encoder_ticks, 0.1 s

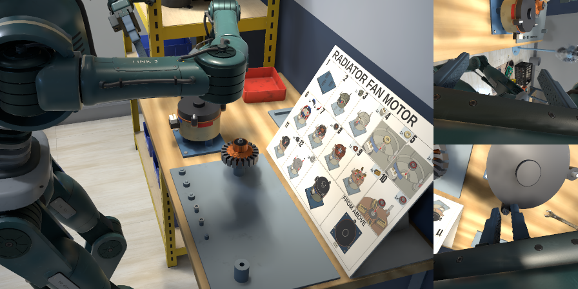R joints 86 8 -89 83 -94 90 36, 456 30 124, 0 -1 -100, -63 78 -1, 17. L joints 128 113 -131 134 -59 64 -172, 289 247 178, 19 -79 -59, -24 -62 75, 110. Torso joints 429. Base. Camera 139 -965 711, 24 78 -57, 96 -29 1
3029,2139,1035,2992,980,3077,2456,17,3499,3338,557,3573,1373,2772,89,110,429,0,0,2048

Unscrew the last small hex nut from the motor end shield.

3029,2139,1035,2992,980,3077,2456,9,3499,3338,557,3573,1374,2772,89,110,429,0,0,2048
